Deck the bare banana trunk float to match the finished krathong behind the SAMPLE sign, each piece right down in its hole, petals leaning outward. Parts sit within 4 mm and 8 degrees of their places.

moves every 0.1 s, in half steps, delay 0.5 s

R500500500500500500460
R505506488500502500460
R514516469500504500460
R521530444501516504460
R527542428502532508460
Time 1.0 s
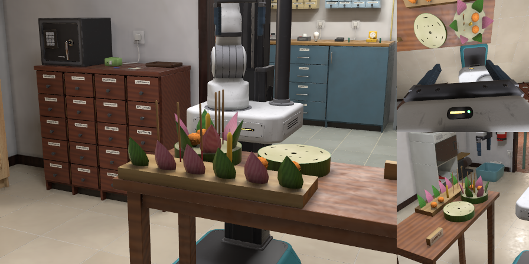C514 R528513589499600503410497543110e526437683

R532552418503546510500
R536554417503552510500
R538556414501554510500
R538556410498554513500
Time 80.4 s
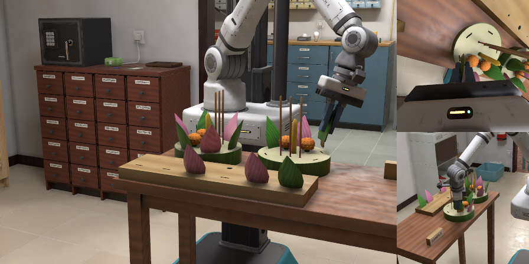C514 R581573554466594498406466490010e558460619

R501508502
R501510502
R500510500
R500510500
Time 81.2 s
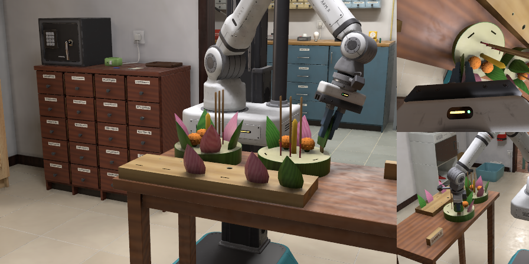C514 R581577554466594498407466490010e559462618

R500506500
R500504500
hold
hold
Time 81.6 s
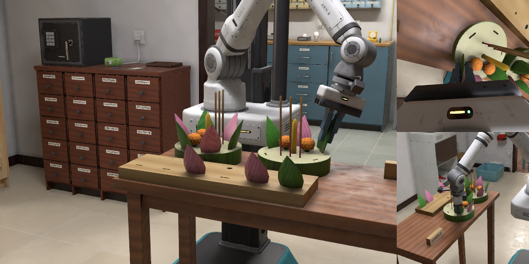C514 R581579554466594499407466490010e560463617

hold
hold
hold
hold
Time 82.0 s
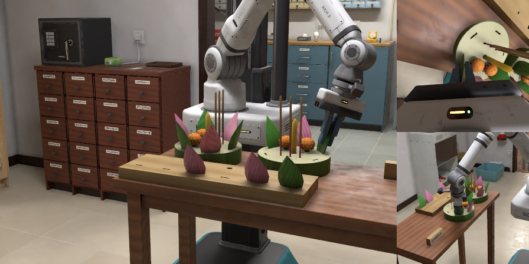C514 R581580554466594498407466490010e560463616

hold
hold
hold
R500500500
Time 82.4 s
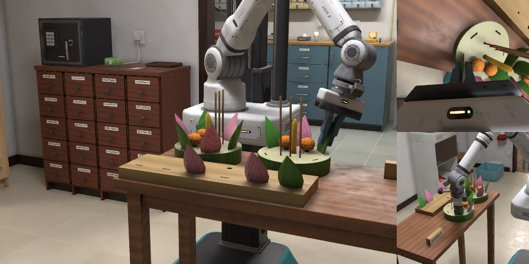C514 R581580554466594499407466490010e560463616

hold
hold
hold
hold
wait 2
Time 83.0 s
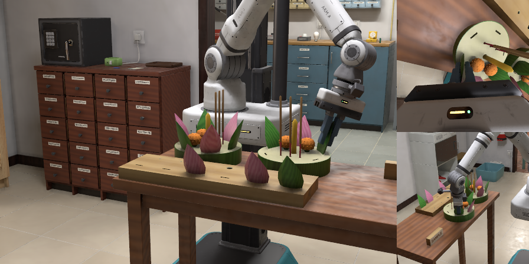C514 R581580554466594499407466490010e560463616

hold
R500500500500500500508
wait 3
R500496500
R506482500
R513462501
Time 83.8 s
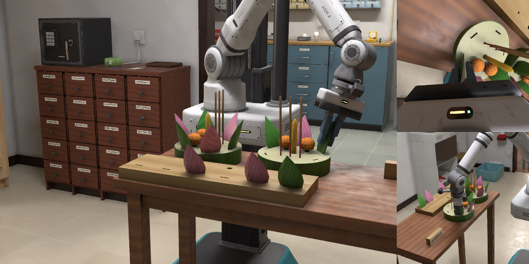C514 R581580554466594499407466490018e560463616

R520444503
R524436503
R525426501502500499500
R518418499504496499510
R497416488507490496500
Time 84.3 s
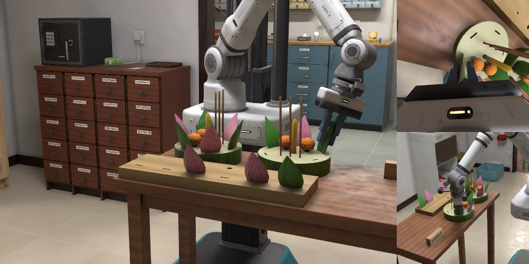C514 R582578554466594498407466490018e559462618

R470418475512484492500
R442432465515478487500
R422450460517474487500
R411466459517472487500
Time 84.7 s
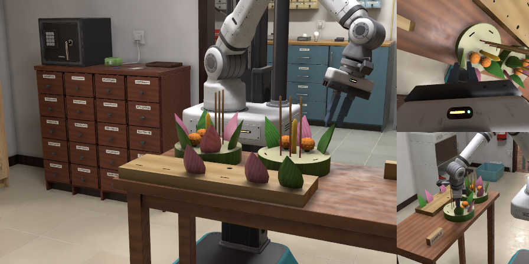C514 R587563554466594499406466490018e558458623

R408476456516472485500
R404486457515472485500
R400494458515472485500
R402504457514472483500
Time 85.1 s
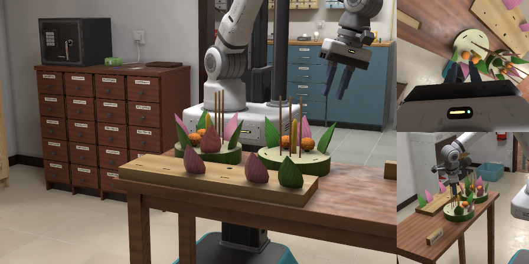C514 R579547549473596503407475474028e548454624

R404510457512472484500
R405516459512472484500
R407520458511472482500
R405526459511472480500
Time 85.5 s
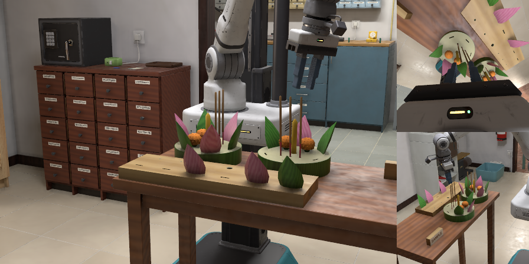C514 R559542540483598510413489453028e538454618

R406528463509472481500
R408532464507472481500
R411534465507474481500
R411540465507474481500
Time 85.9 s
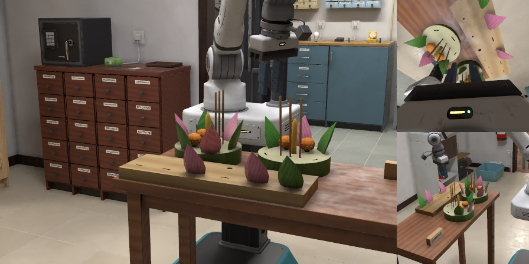C514 R538545531492598518424506435028e528460608

R415544464507474481500
R425546470504482486500
R437546477502490491500
R461538488501494496500
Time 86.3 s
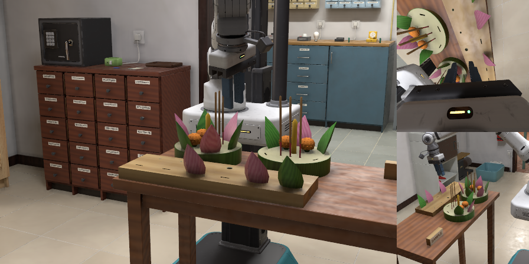C514 R518551523503597524441521422028e517471597

R485530498
R498518501
hold
hold
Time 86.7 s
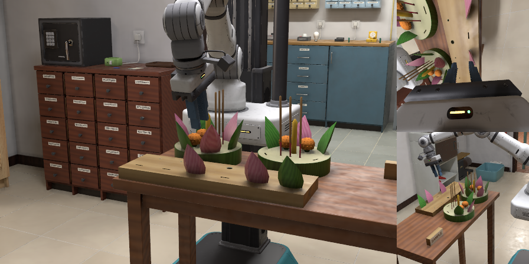C514 R501560516511595529457531415028e506486587

hold
hold
hold
R505520509
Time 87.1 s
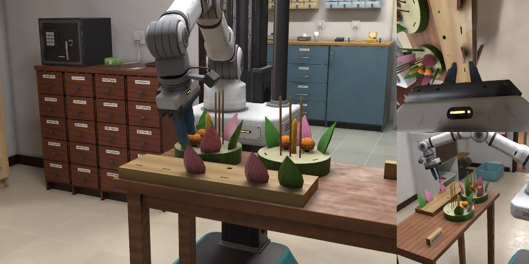C514 R497566516511595530459532414028e505489586

R509542518
R511556524
R511560522
R507554519
R506542515
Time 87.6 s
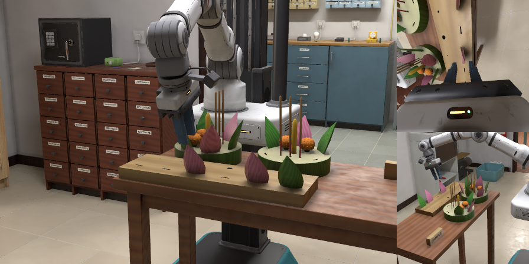C514 R498567516511595530459532414028e505488586

R502522508
R501506502
hold
R501500502500500500480
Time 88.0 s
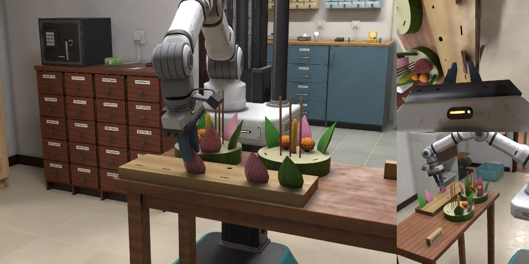C514 R500580521511595530459532414028e506488587

hold
R500498500
hold
hold
hold
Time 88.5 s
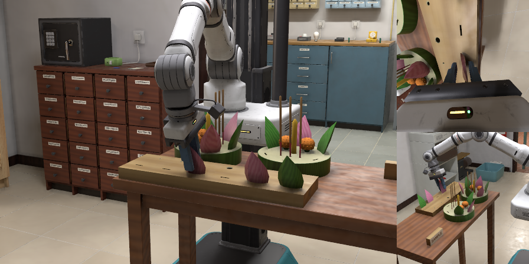C514 R500583522511595530459532414028e506488586

R501498502
R501486502
R501470502
R506454507500504500500
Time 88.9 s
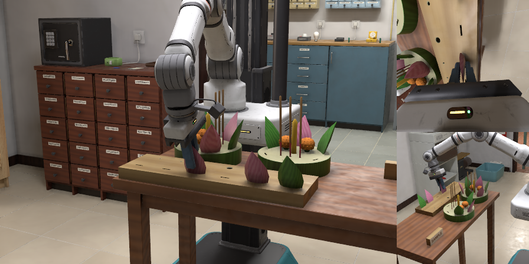C514 R500583522511595530459532414010e506488586

R516448512498510501500
R530452518498518501500
R541462526499528502500
R546470530497534503500
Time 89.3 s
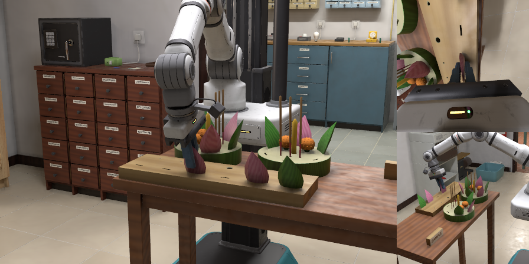C514 R500581522511595530459532414010e506486587

R549476534497534503500
R550480536499534502500
R549484534498536501500
R549486534498534501500
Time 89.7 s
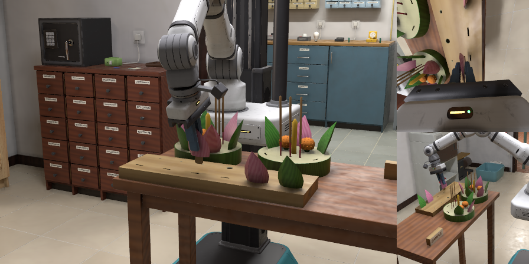C514 R505571524513595527450530419010e509477593

R550488536498534501500
R552490535500534500500
R552492535499534498500
R552498535499536498500
